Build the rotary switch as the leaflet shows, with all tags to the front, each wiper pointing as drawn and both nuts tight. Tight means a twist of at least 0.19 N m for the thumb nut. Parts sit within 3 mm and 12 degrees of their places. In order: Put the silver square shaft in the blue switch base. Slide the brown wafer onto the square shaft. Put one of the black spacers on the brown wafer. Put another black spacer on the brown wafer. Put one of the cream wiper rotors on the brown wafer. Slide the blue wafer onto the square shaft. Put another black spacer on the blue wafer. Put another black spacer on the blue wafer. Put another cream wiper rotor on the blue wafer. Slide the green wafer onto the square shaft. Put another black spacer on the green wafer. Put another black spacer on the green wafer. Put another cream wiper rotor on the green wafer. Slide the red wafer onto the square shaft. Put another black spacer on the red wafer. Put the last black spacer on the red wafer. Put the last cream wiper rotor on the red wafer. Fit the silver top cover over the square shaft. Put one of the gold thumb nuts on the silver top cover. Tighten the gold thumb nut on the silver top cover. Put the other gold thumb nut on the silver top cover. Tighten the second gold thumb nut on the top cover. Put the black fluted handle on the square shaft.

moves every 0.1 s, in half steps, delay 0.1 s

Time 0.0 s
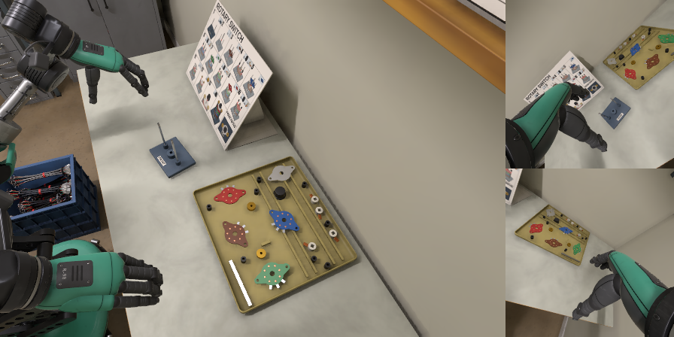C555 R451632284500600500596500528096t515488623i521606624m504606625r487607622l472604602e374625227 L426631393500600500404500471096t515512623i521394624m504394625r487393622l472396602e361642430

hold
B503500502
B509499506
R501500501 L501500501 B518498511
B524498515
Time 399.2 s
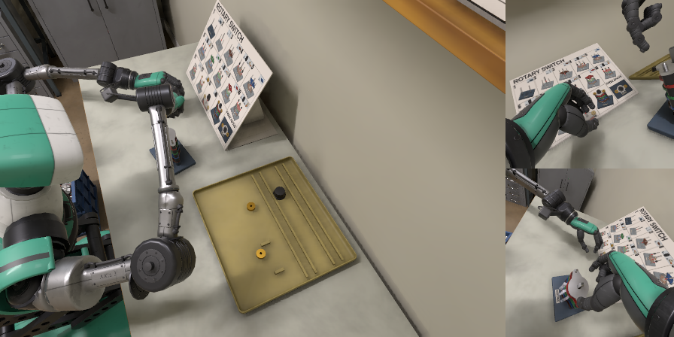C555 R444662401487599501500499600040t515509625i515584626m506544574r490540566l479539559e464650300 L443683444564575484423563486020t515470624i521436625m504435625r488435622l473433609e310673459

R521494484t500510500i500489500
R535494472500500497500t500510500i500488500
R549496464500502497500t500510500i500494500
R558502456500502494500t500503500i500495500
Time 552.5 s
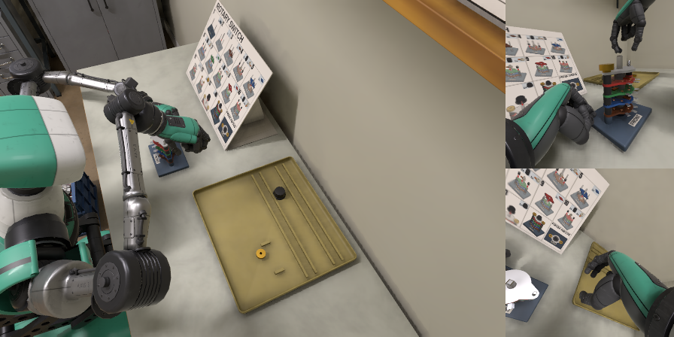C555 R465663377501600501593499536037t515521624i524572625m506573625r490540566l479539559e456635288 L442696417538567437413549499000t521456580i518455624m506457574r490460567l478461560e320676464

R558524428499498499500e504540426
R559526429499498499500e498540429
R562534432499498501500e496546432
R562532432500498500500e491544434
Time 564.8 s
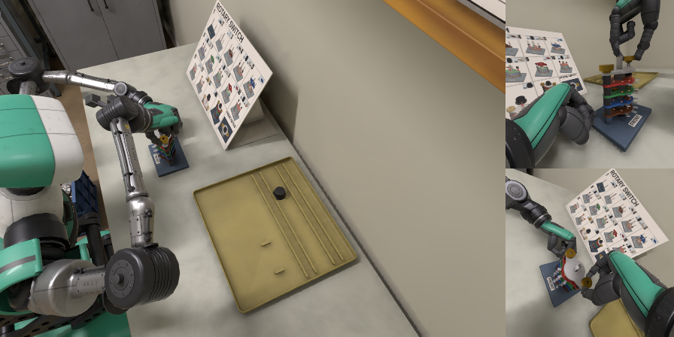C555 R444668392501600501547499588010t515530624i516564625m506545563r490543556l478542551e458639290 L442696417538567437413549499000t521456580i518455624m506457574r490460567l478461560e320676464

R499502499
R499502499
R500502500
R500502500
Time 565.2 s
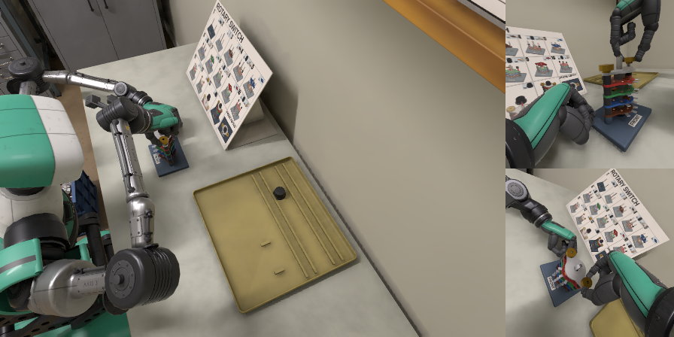C555 R444669392501600501547499588010t515530624i516564625m506545563r490543556l478542551e458639290 L442696417538567437413549499000t521456580i518455624m506457574r490460567l478461560e320676464

R500504500
hold
R500502500
hold
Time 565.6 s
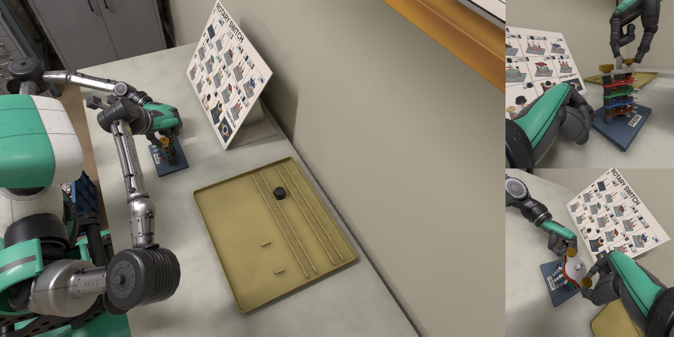C555 R444669392501600501547499588010t515530624i516564625m506545563r490543556l478542551e459640290 L442696417538567437413549499000t521456580i518455624m506457574r490460567l478461560e320676464

hold
Rt502509498i500492498
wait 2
R500500500500506500500
R500500500500512500500
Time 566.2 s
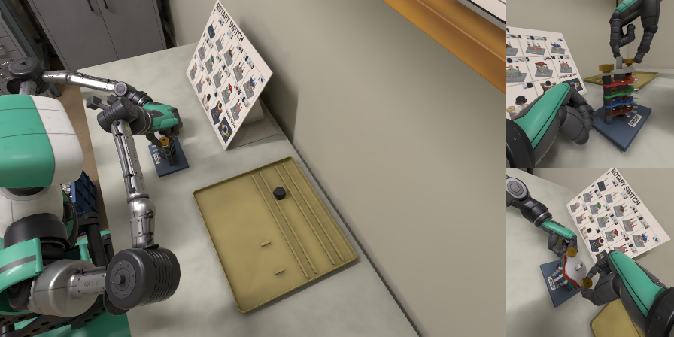C555 R444669392501600501548499588010t515530624i515564625m506545563r490543556l478542551e459640290 L442696417538567437413549499000t521456580i518455624m506457574r490460567l478461560e320676464

R500502500500518500500
R500502500500522500500e489482506
R500502500500526500500
R500502500500528500500
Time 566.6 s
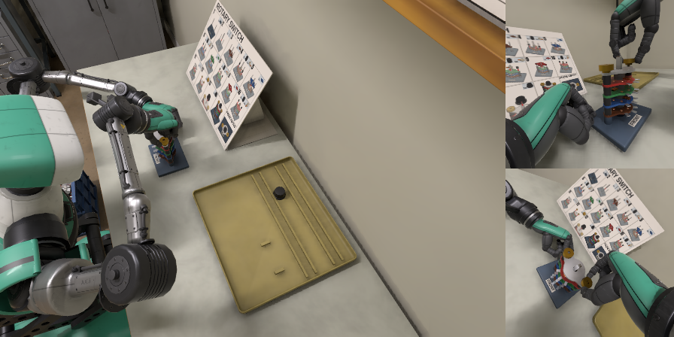C555 R444669392501600501559499581010t515530624i515564625m506545563r490543556l478542551e457637291 L442696417538567437413549499000t521456580i518455624m506457574r490460567l478461560e320676464

R500502500500530500500e495490520
R500502500500532500500e501498525
R500502500499532501500e499496527
R500502500499530501500
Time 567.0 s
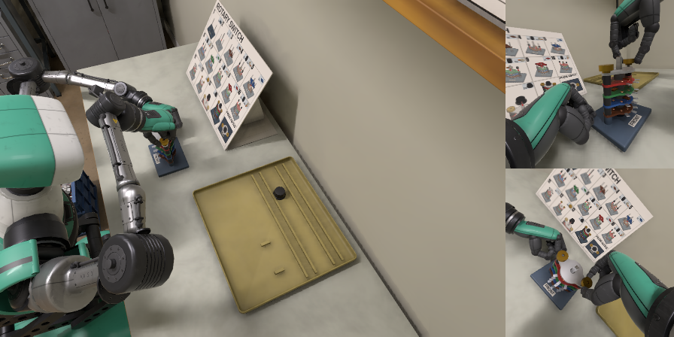C555 R444669392501600501575499566010t515530624i515564625m506545563r490543556l478542551e456635295 L442696417538567437413549499000t521456580i518455624m506457574r490460567l478461560e320676464

R500502500499530501500
R500502500499530499500
R500500500499530499500
R500500500499530501500
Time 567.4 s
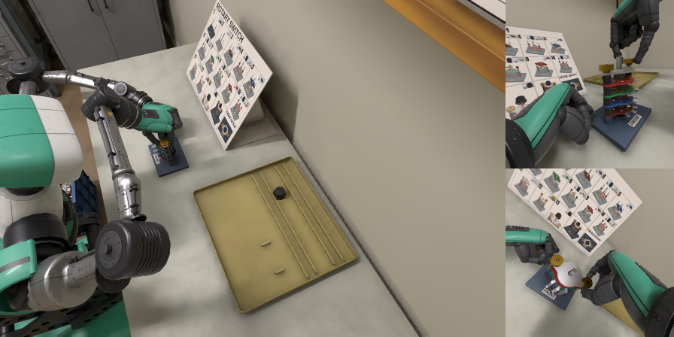C555 R444669392501600501587499549010t515530624i515564625m506545563r490543556l478542551e454632300 L442696417538567437413549499000t521456580i518455624m506457574r490460567l478461560e320676464

R500502500499524501500
R500502500500518500500
R500500500500510500500
hold
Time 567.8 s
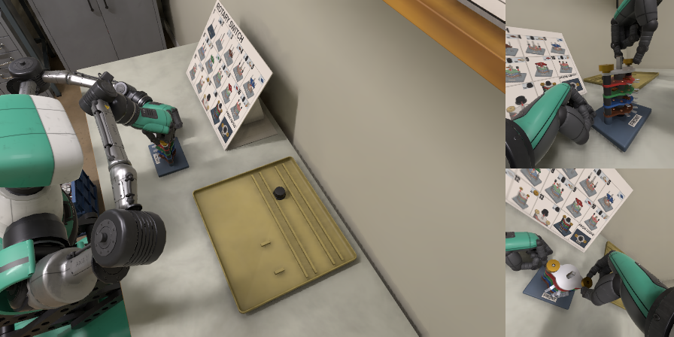C555 R444669392500600500594500534010t515530624i515564625m506545563r490543556l478542551e452630304 L442696417538567437413549499000t521456580i518455624m506457574r490460567l478461560e320676464

hold
hold
Rt500509498i501491498
Rt500500499i500500499m500500502r500500501l500500501
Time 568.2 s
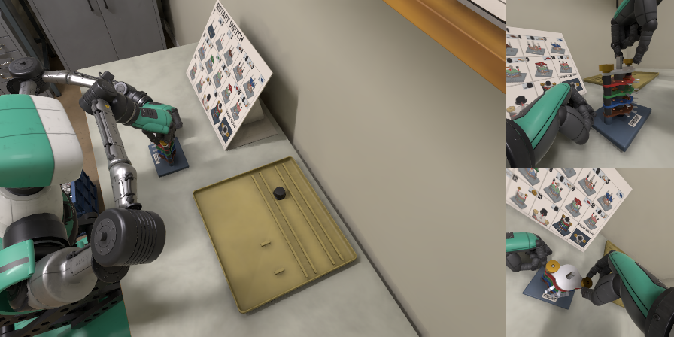C555 R444669392500600500594500534010t515530624i515564625m506545563r490543556l478542551e452630304 L442696417538567437413549499000t521456580i518455624m506457574r490460567l478461560e320676464

Rt500495500i500505500r500499502l500499502
Rt497496500i503504500m500500503r500499503
Rt491499500i509502500m500500503l501499502
Rt486504500i513496500r500500502l501500502
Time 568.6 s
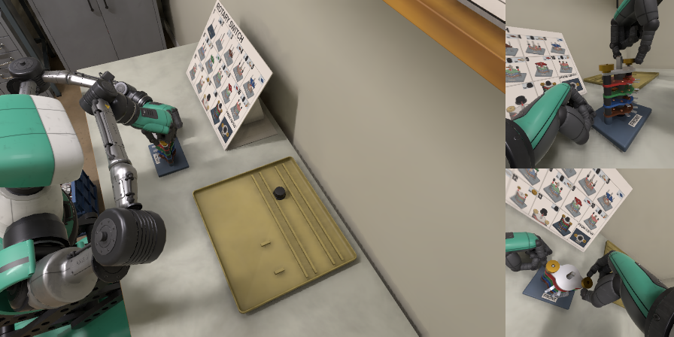C555 R444670392500600500594500534016t514526624i517568625m506545565r490542558l478541553e452630304 L442696417538567437413549499000t521456580i518455624m506457574r490460567l478461560e320676464

Rt486507500i513493500m500500502
Rt493508500i507492500r500500501
Rt501509500i500491499m500500501r500500501l500500501
Rt508511499i495490498m500500501
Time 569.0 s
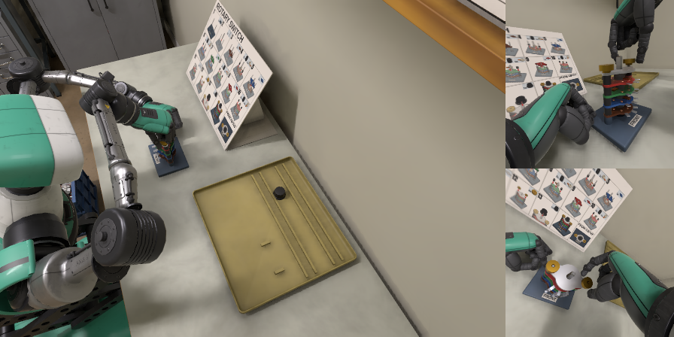C555 R444670392500600500594500534005t499533624i531561625m506545567r490542560l478541554e452630304 L442696417538567437413549499000t521456580i518455624m506457574r490460567l478461560e320676464

Rt508510499i494491497
Rt509506499i495494498
Ri496495498m500500501r500500501
R500500500t510505499i495495498
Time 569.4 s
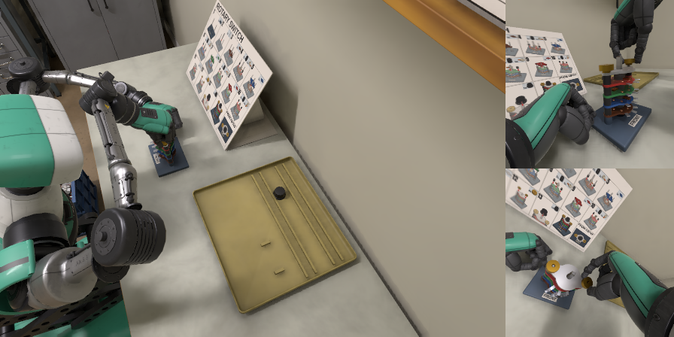C555 R444670392500600500594500534002t502535624i527558625m506545568r490542560l478541555e452630304 L442696417538567437413549499000t521456580i518455624m506457574r490460567l478461560e320676464

Rt511506499i495495498l501500501
Rt511507498i494495497
Rt511508498i494494497
Rt511509497i495493497
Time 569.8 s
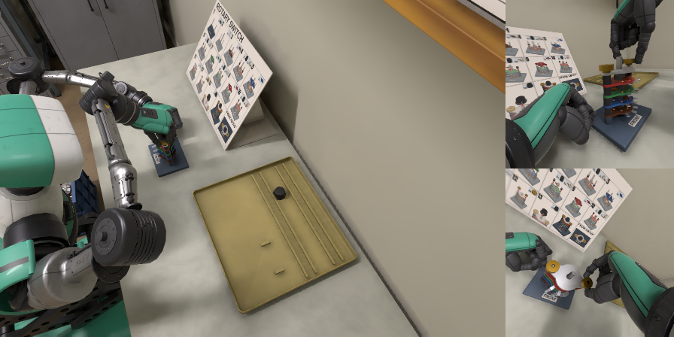C555 R444670392500600500594500534007t507531625i522562625m506545569r490542561l479541556e452630304 L442696417538567437413549499000t521456580i518455624m506457574r490460567l478461560e320676464

Rt510510497i496492497
hold
Rt503498500i498503500
Rt502495500i499505500
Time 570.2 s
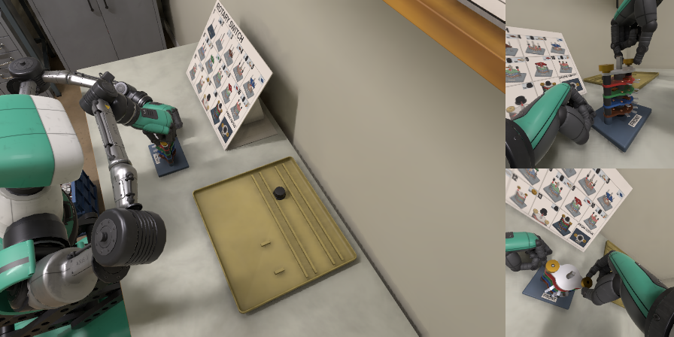C555 R444670392500600500594500534010t514529625i516563625m506545569r490542561l479541556e452630304 L442696417538567437413549499000t521456580i518455624m506457574r490460567l478461560e320676464

Rt500496500i501505500
Rt494498500i506502500
Rt488503500i512498500
Rt485507500i513494500
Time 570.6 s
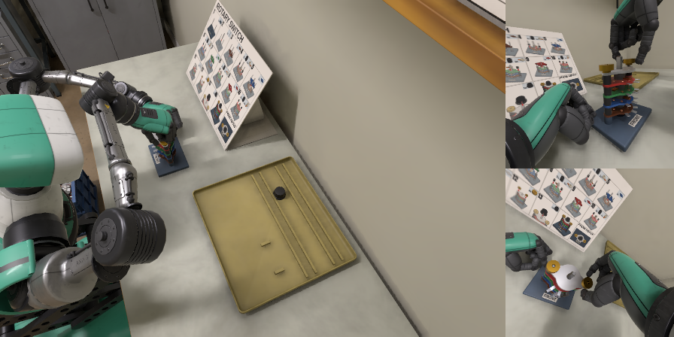C555 R444670392500600500594500534016t512525625i519568625m506545569r490542561l479541556e452630304 L442696417538567437413549499000t521456580i518455624m506457574r490460567l478461560e320676464

Rt490508500i510493500
Rt498509499i503492499
Rt505510499i496490498
Rt508510499i493489498
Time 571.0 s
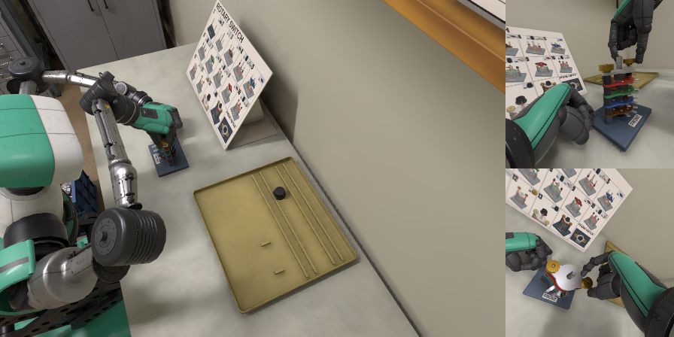C555 R444670392500600500594500534003t500534625i530560625m506545569r490542561l479541556e452630304 L442696417538567437413549499000t521456580i518455624m506457574r490460567l478461560e320676464

Rt509506500i495493499
Ri496494498
Rt510505499i496494497
Rt510506498i495495497
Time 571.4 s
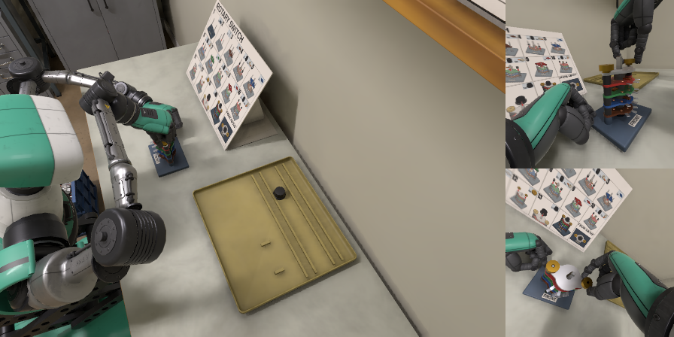C555 R444670392500600500594500534003t503534625i527559625m506545569r490542561l479541556e452630304 L442696417538567437413549499000t521456580i518455624m506457574r490460567l478461560e320676464

Rt511506498i494494497
Rt511507498i494494497
Rt511508497i494493497
Rt510509497i495492497
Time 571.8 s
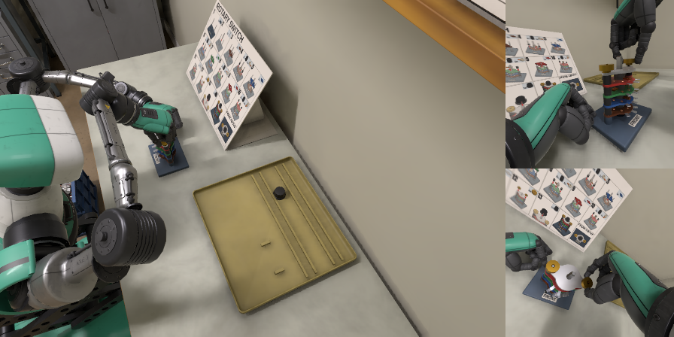C555 R444670392500600500594500534008t508531625i521562625m506545569r490542561l479541556e452630304 L442696417538567437413549499000t521456580i518455624m506457574r490460567l478461560e320676464

Rt509510497
Rt503499500i497501500
Rt501496500i499504500
Rt500496500i500505500
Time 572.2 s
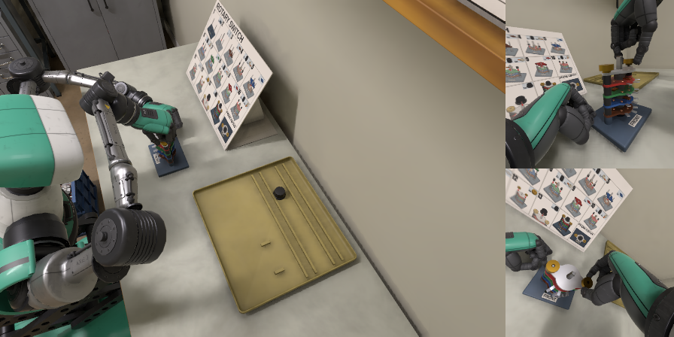C555 R444670392500600500594500534011t515529625i515565625m506545569r490542561l479541556e452630304 L442696417538567437413549499000t521456580i518455624m506457574r490460567l478461560e320676464

Rt496497500i504503500
Rt490501500i510500500
Rt486505500i514495500
Rt487507500i512493500
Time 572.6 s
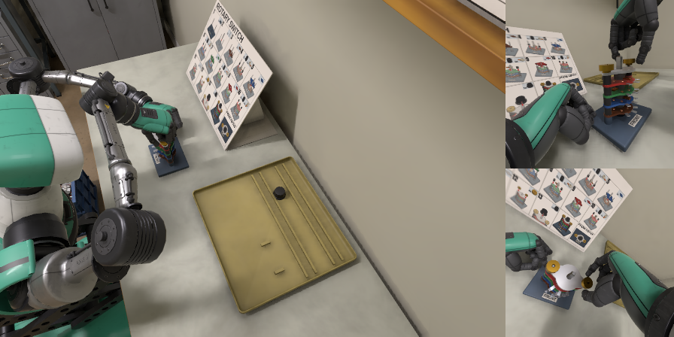C555 R444670392500600500594500534015t508526625i522568625m506545569r490542561l479541556e452630304 L442696417538567437413549499000t521456580i518455624m506457574r490460567l478461560e320676464

Rt494508500i505492500
Rt503510499i498491498
Rt508511499i494489498
Rt510507499i495492498
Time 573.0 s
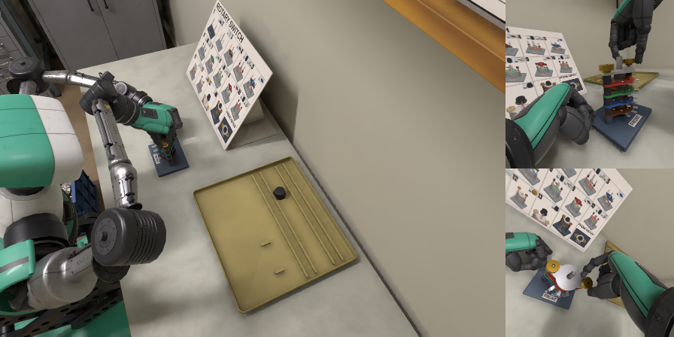C555 R444670392500600500594500534002t501535625i529558624m506545569r490542561l479541556e452630304 L442696417538567437413549499000t521456580i518455624m506457574r490460567l478461560e320676464

Ri496494498
R500500500t509506499i496495497
Rt509506499i495495498
Rt510506499i494495498
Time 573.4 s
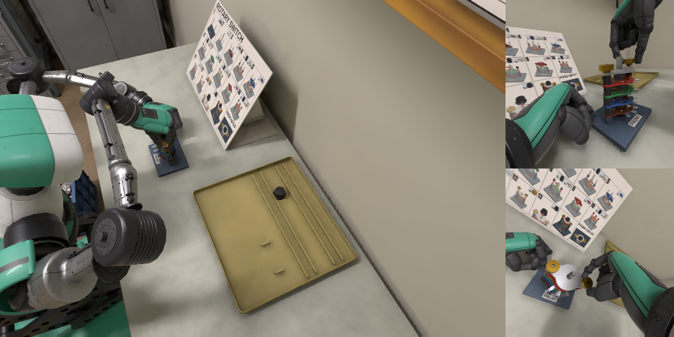C555 R444670392500600500594500534003t503534625i526558625m506545569r490542561l479541556e452630304 L442696417538567437413549499000t521456580i518455624m506457574r490460567l478461560e320676464

Rt511507498i494495498
Rt512508497i494494497
Rt511509497i495493497
Rt510510497i496492497
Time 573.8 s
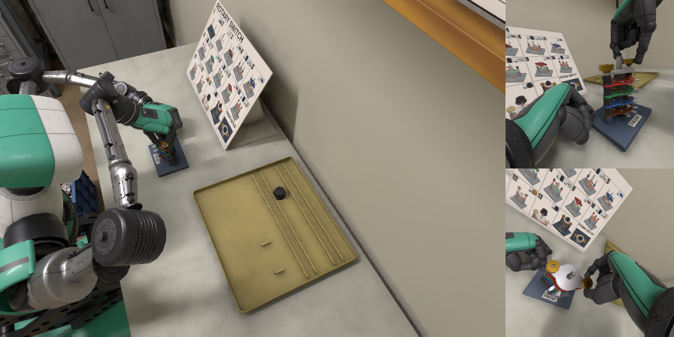C555 R444670392500600500594500534009t510530625i519563625m506545569r490542561l479541556e452630304 L442696417538567437413549499000t521456580i518455624m506457574r490460567l478461560e320676464

Rt505500500i497501500
Rt503498500i499504500
Rt501496500i499505500
Rt499497500i502504500
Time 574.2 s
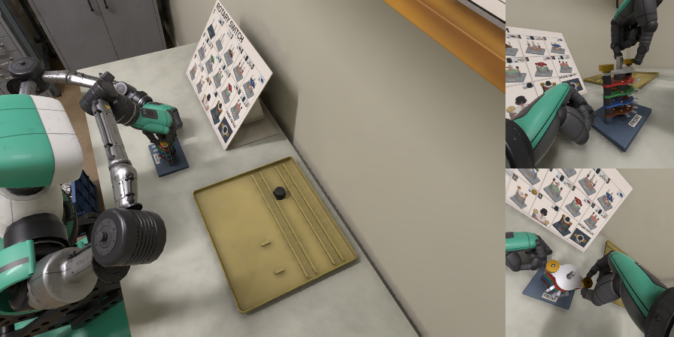C555 R444670392500600500594500534013t514528625i515566625m506545569r490542561l479541556e452630304 L442696417538567437413549499000t521456580i518455624m506457574r490460567l478461560e320676464

Rt492499500i507501500
Rt487503500i513497500
Rt486507500i514493500
Rt491508500i508492500
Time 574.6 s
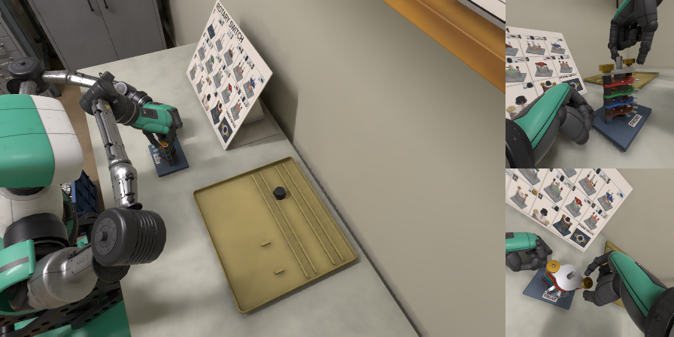C555 R444670392500600500594500534014t505527625i525566625m506545569r490542561l479541556e452630304 L442696417538567437413549499000t521456580i518455624m506457574r490460567l478461560e320676464

Rt500509499i501491499
Rt506511499i495490498
Rt509511498i494490497
Rt509506500i495494498
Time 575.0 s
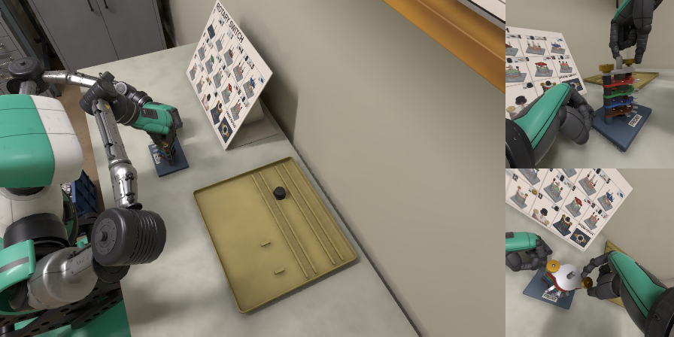C555 R444670392500600500594500534001t501536625i528558625m506545569r490542561l479541556e452630304 L442696417538567437413549499000t521456580i518455624m506457574r490460567l478461560e320676464

hold
Rt510505499i496494498
Rt511506498i495494497
Rt511506498i494494497
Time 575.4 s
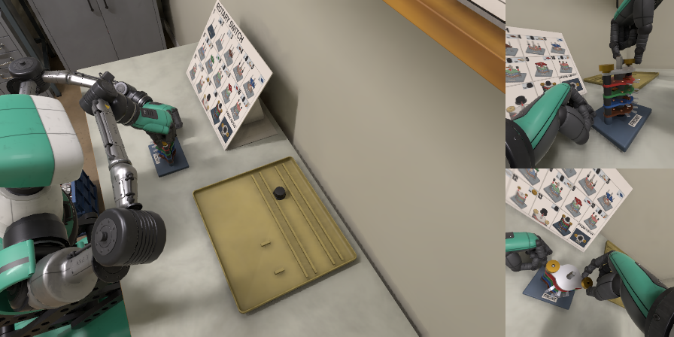C555 R444670392500600500594500534003t503534625i526559625m506545569r490542561l479541556e452630304 L442696417538567437413549499000t521456580i518455624m506457574r490460567l478461560e320676464

Rt511507498i493494497
Rt511508497i494493497
Rt510509497i495492497
Rt509510497
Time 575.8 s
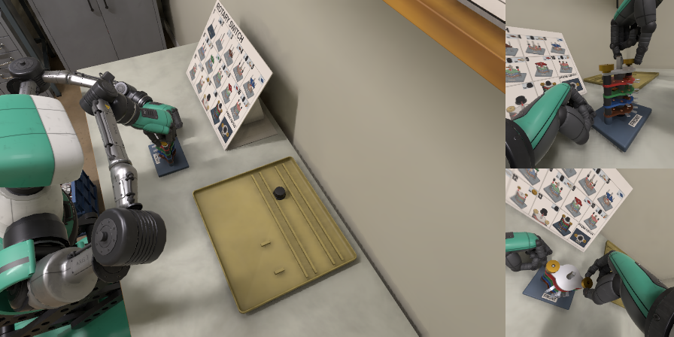C555 R444670392500600500594500534009t511530625i518563625m506545569r490542561l479541556e452630304 L442696417538567437413549499000t521456580i518455624m506457574r490460567l478461560e320676464

Rt503499500i498502500
Rt501496500i499505500
Rt500496500i501505500
Rt495498500i505502500
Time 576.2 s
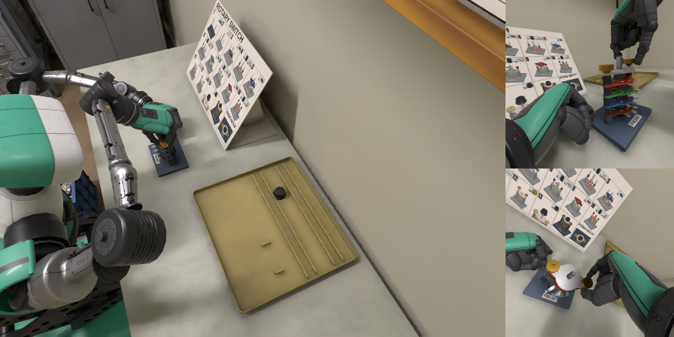C555 R444670392500600500594500534014t515527625i515566625m506545569r490542561l479541556e452630304 L442696417538567437413549499000t521456580i518455624m506457574r490460567l478461560e320676464

Rt489501500i511498500
Rt485506500i513494500
Rt489508500i511493500
Rt496509499i504492499
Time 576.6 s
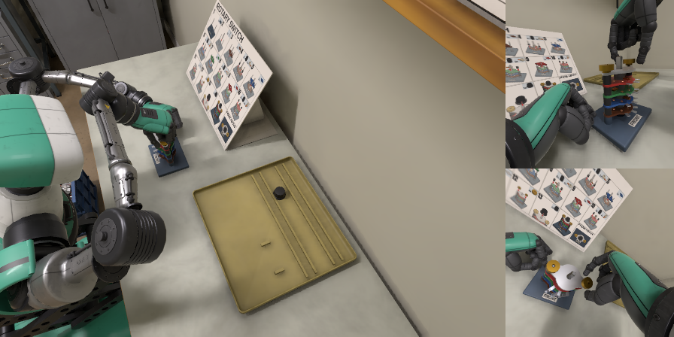C555 R444670392500600500594500534011t502528625i528564625m506545569r490542561l479541556e452630304 L442696417538567437413549499000t521456580i518455624m506457574r490460567l478461560e320676464

Rt504510499i498491498
Rt508510499i494490498
Rt509507500
Rt509506500i496494499
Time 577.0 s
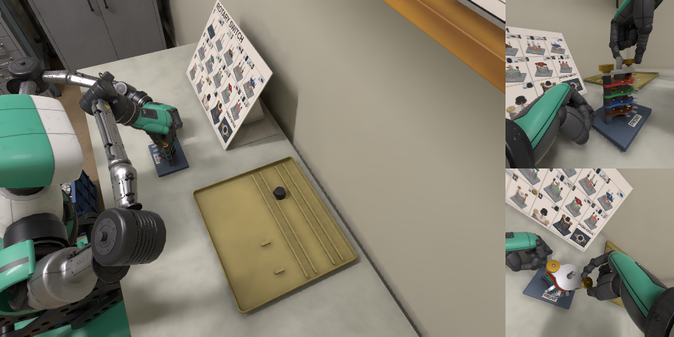C555 R444670392500600500594500534001t502535625i528557625m506545569r490542561l479541556e452630304 L442696417538567437413549499000t521456580i518455624m506457574r490460567l478461560e320676464

Rt509506499i496495498
Rt510506498i495495497
Rt511506498i494495497
Rt511507498i494495497
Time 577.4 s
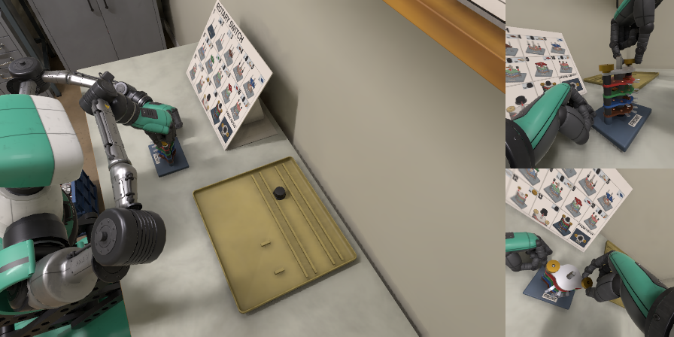C555 R444670392500600500594500534005t505532625i525560625m506545569r490542561l479541556e452630304 L442696417538567437413549499000t521456580i518455624m506457574r490460567l478461560e320676464

Rt511508497i494494497
Rt510510497i495493497
Rt509510497
Rt504500500i497501500
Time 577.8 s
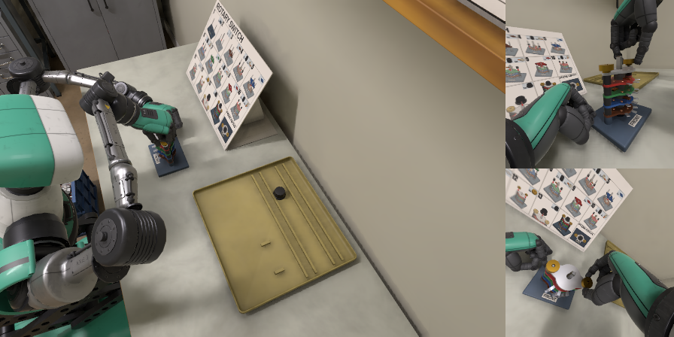C555 R444670392500600500594500534010t512529625i517563625m506545569r490542561l479541556e452630304 L442696417538567437413549499000t521456580i518455624m506457574r490460567l478461560e320676464

Rt502497500i498504500
Rt501496500i499505500
Rt498497500i503504500
Rt492500500i509501500
